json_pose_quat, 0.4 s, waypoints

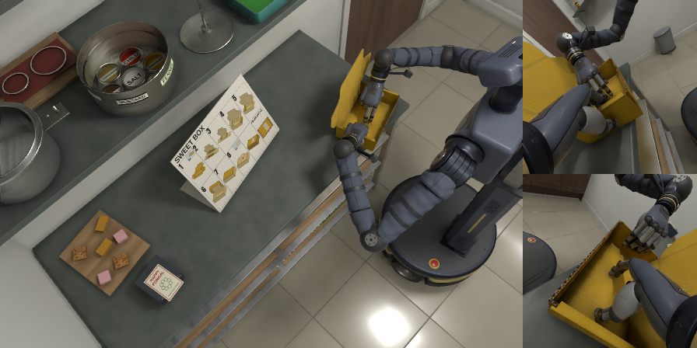R 444 12 837, 0 1 -100, -24 97 1, 76, tips 18 3 124, 20 91 125, 4 97 125, -12 31 64, -21 38 54. L 405 163 861, 5 -29 -96, -16 94 -29, 6, tips 14 -33 126, 21 -54 125, 4 -54 123, -14 -55 119, -27 -62 109. Base. Camera 44 1029 2392, 34 -31 -89, -79 -61 -9
{"right": {"position": [0.444, 0.012, 0.837], "rotation": [0.000, -0.123, 0.992, 0.006], "gripper": 0.076, "thumb": [0.018, 0.003, 0.124], "index": [0.020, 0.091, 0.125], "middle": [0.004, 0.097, 0.125], "ring": [-0.012, 0.031, 0.064], "little": [-0.021, 0.038, 0.054]}, "left": {"position": [0.405, 0.163, 0.861], "rotation": [0.012, -0.083, 0.986, -0.147], "gripper": 0.006, "thumb": [0.014, -0.033, 0.126], "index": [0.021, -0.054, 0.125], "middle": [0.004, -0.054, 0.123], "ring": [-0.014, -0.055, 0.119], "little": [-0.027, -0.062, 0.109]}, "base": [0.000, 0.000, 0.000]}

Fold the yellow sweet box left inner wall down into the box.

{"right": {"position": [0.445, 0.010, 0.831], "rotation": [-0.001, -0.121, 0.993, 0.000], "gripper": 0.073, "thumb": [0.018, 0.002, 0.124], "index": [0.021, 0.091, 0.126], "middle": [0.004, 0.089, 0.126], "ring": [-0.012, 0.032, 0.064], "little": [-0.021, 0.037, 0.055]}, "left": {"position": [0.406, 0.165, 0.864], "rotation": [0.016, -0.089, 0.982, -0.165], "gripper": 0.000, "thumb": [0.019, -0.066, 0.113], "index": [0.021, -0.050, 0.124], "middle": [0.005, -0.043, 0.116], "ring": [-0.011, -0.042, 0.112], "little": [-0.027, -0.063, 0.109]}}
